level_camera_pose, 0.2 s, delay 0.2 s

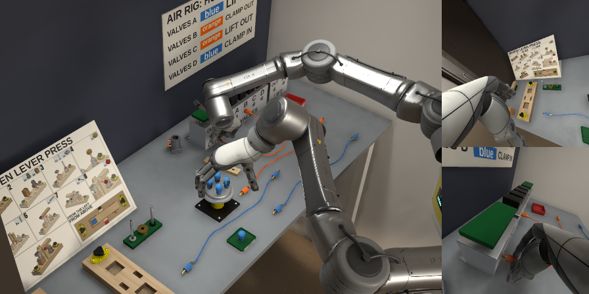R 24 1226 1508, -28 95 12, 64 9 76, 1, tips 18 38 122, 19 61 124, 7 49 67, -11 46 60. L 41 922 965, 0 100 0, 100 0 6, 104, tips 9 10 133, 25 -112 135, 6 -113 135, -11 -113 131. Base. Camera 1276, 2 64 77, 100 -3 0
R506807627472595512564509576001t500500500i500500500m500500500r500500500 L510730491500600500600500506104t500500500i500500500m500500500r500500500 B500500500

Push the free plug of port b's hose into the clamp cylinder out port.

R505807628472595512564509576001t504512495i502490495
